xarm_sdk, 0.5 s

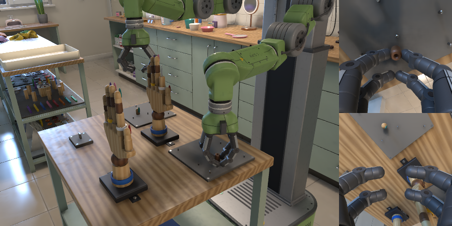R 557 -120 981, 3 4 -100, -80 60 0, 27, tips 18 -21 131, 18 21 131, -18 21 130, -18 -21 130. L 527 270 810, 0 0 -100, -87 49 0, 11, tips 18 14 147, 18 -14 147, -18 -8 145, -18 7 145. Base. Camera 1010 800 1269, -48 -78 -40, -84 54 -5
right.set_servo_cartesian([557.2, -119.9, 980.6, 179.8, 3.0, -126.6])
right.set_gripper_position(179)
right.move_thumb(18.5, -21.3, 130.5)
right.move_index(18.4, 21.3, 130.5)
right.move_middle(-18.4, 20.6, 130.4)
right.move_ring(-18.4, -20.7, 130.4)
left.set_servo_cartesian([527.3, 270.0, 809.6, 179.9, -0.1, -119.2])
left.set_gripper_position(77)
left.move_thumb(18.4, 13.9, 146.7)
left.move_index(18.4, -13.5, 146.5)
left.move_middle(-18.4, -7.9, 144.6)
left.move_ring(-18.4, 7.5, 144.7)
base.move(0.0, 0.0, 0.0)

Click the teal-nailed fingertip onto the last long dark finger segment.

right.set_servo_cartesian([555.5, -180.0, 852.4, 179.7, 0.1, -150.1])
right.set_gripper_position(182)
right.move_thumb(18.2, -21.5, 130.2)
right.move_index(18.4, 21.6, 131.0)
right.move_middle(-18.4, 20.7, 130.2)
right.move_ring(-18.4, -20.9, 130.5)
left.set_servo_cartesian([535.8, 233.5, 880.2, 179.9, -0.1, -119.2])
left.set_gripper_position(0)
left.move_thumb(18.4, 9.3, 145.2)
left.move_index(18.4, -7.7, 143.7)
left.move_middle(-18.4, -7.3, 144.5)
left.move_ring(-18.4, 6.8, 144.6)
base.move(0.0, 0.1, 0.0)
